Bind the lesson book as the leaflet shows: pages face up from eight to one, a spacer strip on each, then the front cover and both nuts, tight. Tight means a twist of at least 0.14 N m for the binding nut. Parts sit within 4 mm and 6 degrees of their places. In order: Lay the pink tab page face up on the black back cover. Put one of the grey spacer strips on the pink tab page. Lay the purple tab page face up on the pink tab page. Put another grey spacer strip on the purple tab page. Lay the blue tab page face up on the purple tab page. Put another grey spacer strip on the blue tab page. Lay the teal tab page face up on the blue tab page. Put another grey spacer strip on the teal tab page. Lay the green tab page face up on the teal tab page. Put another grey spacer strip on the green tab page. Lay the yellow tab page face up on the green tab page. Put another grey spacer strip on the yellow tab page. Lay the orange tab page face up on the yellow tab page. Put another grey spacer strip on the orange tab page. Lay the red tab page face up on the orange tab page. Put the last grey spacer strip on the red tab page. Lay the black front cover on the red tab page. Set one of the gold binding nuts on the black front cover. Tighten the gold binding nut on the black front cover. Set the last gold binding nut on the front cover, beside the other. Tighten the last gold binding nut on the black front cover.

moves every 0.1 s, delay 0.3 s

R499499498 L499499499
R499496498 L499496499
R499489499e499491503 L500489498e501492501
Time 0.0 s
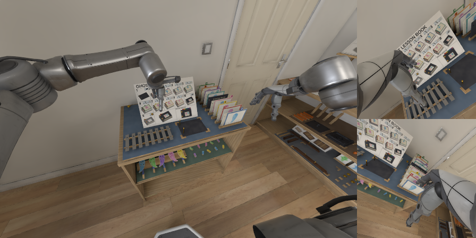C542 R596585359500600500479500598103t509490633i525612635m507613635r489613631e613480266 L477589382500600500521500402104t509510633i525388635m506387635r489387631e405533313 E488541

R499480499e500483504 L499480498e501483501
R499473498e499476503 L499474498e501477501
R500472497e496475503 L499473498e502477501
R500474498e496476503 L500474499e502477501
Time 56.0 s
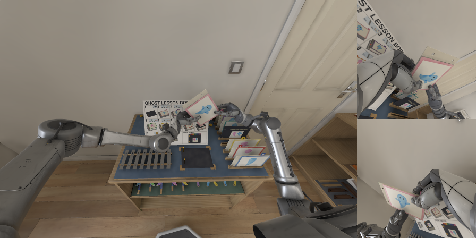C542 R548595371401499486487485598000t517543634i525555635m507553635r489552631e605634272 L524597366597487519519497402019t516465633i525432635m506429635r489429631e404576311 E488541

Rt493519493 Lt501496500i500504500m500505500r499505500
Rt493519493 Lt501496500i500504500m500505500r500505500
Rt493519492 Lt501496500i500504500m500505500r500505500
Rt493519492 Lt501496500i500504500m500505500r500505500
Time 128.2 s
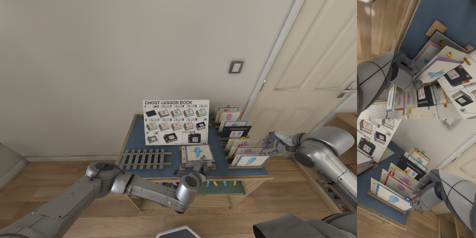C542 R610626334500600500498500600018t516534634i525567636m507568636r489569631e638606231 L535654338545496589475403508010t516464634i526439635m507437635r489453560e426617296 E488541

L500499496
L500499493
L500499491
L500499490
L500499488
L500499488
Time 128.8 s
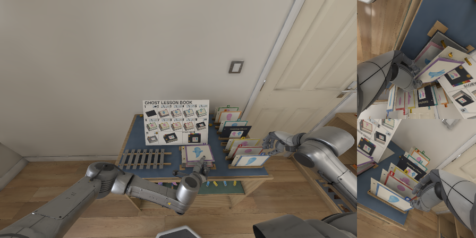C542 R610626334500600499498500600018t516534634i525567636m507568636r489569631e638606231 L535654338545496589475403508009t516463634i526438635m507436635r489453560e426617295 E488541

L500499488
L500498489
L500497489
L500497489i500501500
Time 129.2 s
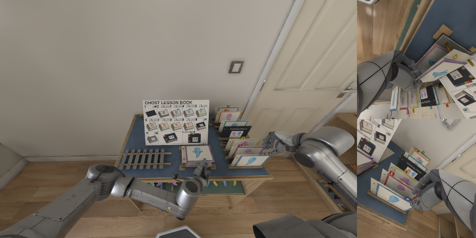C542 R610626334500600500498500600018t516534634i525567636m507568636r489569631e638606231 L535654333545496589475403508009t516463634i526438635m507436635r489453560e426619294 E488541

L499496489
L498496490i500499500r500501502
L498497493i500497500r500502506
Li499497500r500503507
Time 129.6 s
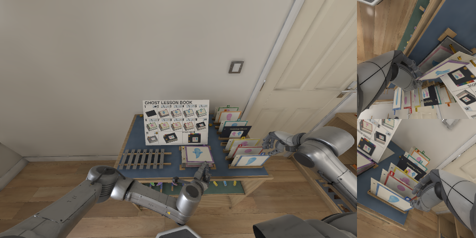C542 R610626334500600500498500600018t516534634i525567636m507568636r489569631e638606231 L536654329545496589475403508009t516463634i526438635m507436635r489453560e426620293 E488541

Lr500502507
Lr500501505
L499498499t500501500i500499500m500498500
L498493498
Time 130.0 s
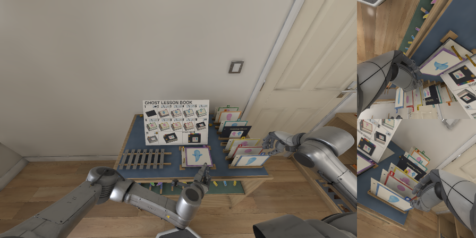C542 R610626334500600500498500600018t516534634i525567636m507568636r489569631e638606231 L535653326545496589475403508010t516463634i526436635m507436635r489455566e426620292 E488541

L496486498t500502500i500498500r500500501
L494477497500499500500t500502500m500499500
L491472497499498500500t500502500i500498500m500498500
L488473499495495499500t500502500i500498500
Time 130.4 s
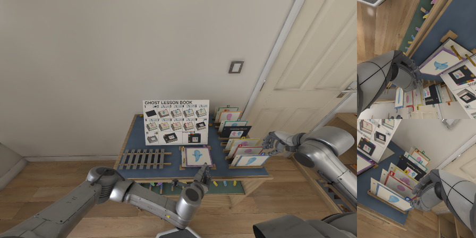C542 R610626334500600500498500600018t516534634i525567636m507568636r489569631e638606231 L535652326545496589475403508012t516463634i526435635m507435635r489456571e426620293 E488541

L485479502490492498500t500502500m500498500
L484487503487490497500t500502500i500498500m500498500
L484492504486489497500t500502500i500498500
L485495504486489497500t500502500i500498500m500498500
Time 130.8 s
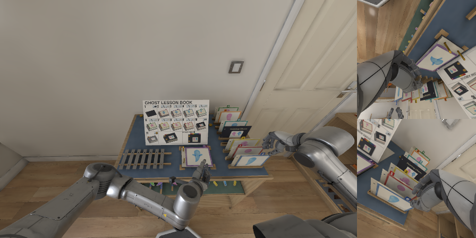C542 R610626334500600500498500600018t516534634i525567636m507568636r489569631e638606231 L532642326542499591475404510017t516466634i526433635m507433635r489457571e424617295 E488541

L485495505486488497500t500502500i500498500
L485495505486488497500t500502500m500498500
L486495505486488497500t500502500i500498500m500498500
L486495505487488496500t500502500i500498500m500498500
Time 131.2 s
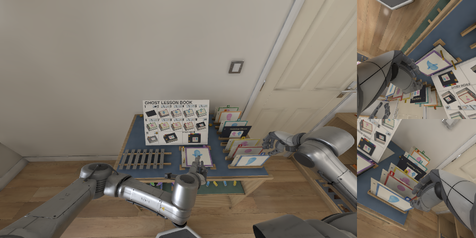C542 R610626334500600500498500600018t516534634i525567636m507568636r489569631e638606231 L525639328529515594468408525021t515468634i526431635m507431635r489457571e422617295 E488541

L486496505487488496500
L485496505487488496500t500501500i500499500m500498500
L485496506487488495500t500501500i500499500
L485497506488488495500
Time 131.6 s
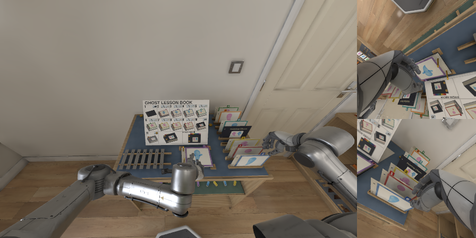C542 R610626334500600500498500600018t516534634i525567636m507568636r489569631e638606231 L518639330515533593459416536026t515470634i526428635m507428635r489457571e421618294 E488541

L485497506488487495500
L485497506488487495500
L485497507488487495500
L484498507488488495500
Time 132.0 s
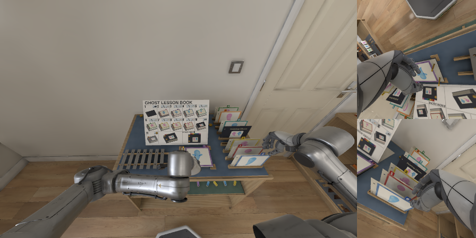C542 R610626334500600500498500600018t516534634i525567636m507568636r489569631e638606231 L512638333502549587447427543029t515472634i526427635m507426635r489457571e420619292 E488541

L484498506488488495500
L484498506488488495500
L485499506488487494500
L485500507489487494500
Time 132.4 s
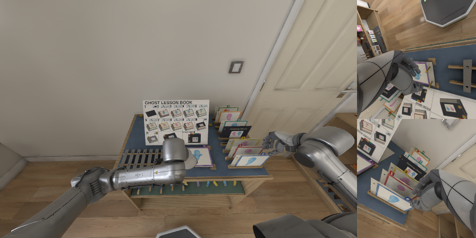C542 R610626334500600500498500600018t516534634i525567636m507568636r489569631e638606231 L505638335492564576434439544029t515472634i526427635m507426635r489457571e418620291 E488541

L484500507489487494500
L484499507489488494500
L484500507488488493500e498505493
Re498503502 L483501507489488493500
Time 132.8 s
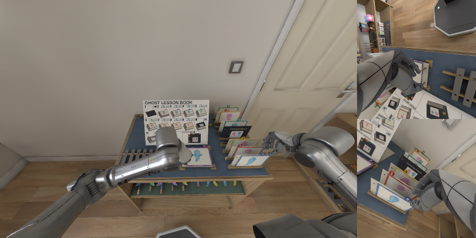C542 R610626334500600500498500600018t516534634i525567636m507568636r489569631e638606231 L500639337486576564424451542029t515472634i526427635m507426635r489457571e417621289 E488541

L483501507489487493500
L483501507489487494500
L483501507489488493500
L483502507489488493500
